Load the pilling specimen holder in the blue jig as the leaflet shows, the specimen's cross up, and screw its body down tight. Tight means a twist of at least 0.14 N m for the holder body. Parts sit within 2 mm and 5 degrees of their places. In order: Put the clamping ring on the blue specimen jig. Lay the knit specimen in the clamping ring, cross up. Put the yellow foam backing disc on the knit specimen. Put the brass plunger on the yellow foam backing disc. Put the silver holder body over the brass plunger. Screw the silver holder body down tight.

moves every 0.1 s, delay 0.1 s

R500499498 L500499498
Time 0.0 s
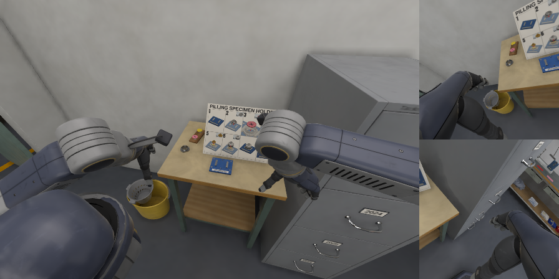C539 R552592312488599509599510513096t515488623i521606624m504606625r487607622l472604602e598537267 L457586327506599511522509403096t515512623i521394624m504394625r487393622l472396602e390573286

Lm500502500
Li498500500m500519499r500511501l500502501
R501500499 Li496500500m500544485r500542494l502524507
Li495500500m502555462r502564467l506554496
Lm502542456r503552448l507562468
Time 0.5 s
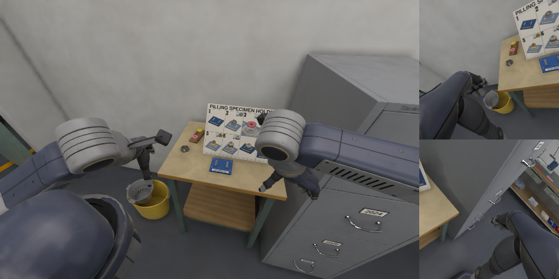C539 R552592312488599509599510513096t515488623i521606624m504606625r487607622l472604602e598537267 L457586327507599511522509403086t515512623i518395624m504427618r487422620l473410608e390573286

Li498500500m502518468r502525456l504538454
Lr501504479l502512463
Lm500501494r500500495l500500484
Lt500499500i500501500m500500496r500499495l501500494
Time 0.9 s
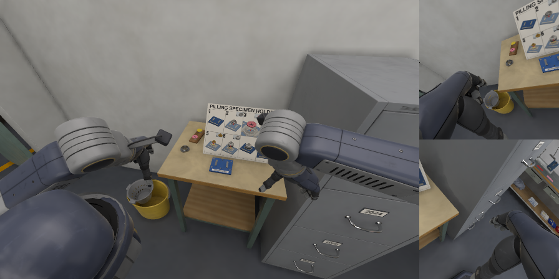C539 R552592312488599509599510513096t515488623i521606624m504606625r487607622l472604602e598538267 L457586327507599511522509403072t515512623i516395624m506456578r490461571l478461563e390573286

R500505498501500502500 L501503505500502501500t500491501i500509501
R500513497502501505500 L501508514500504502500t500487501i500512501m500500498
R500522497504502509500e512509493 L501514525501507504500t500485501i500515501
R500530498505503512500e516507488 L501518535503510506500t500487500i500513500
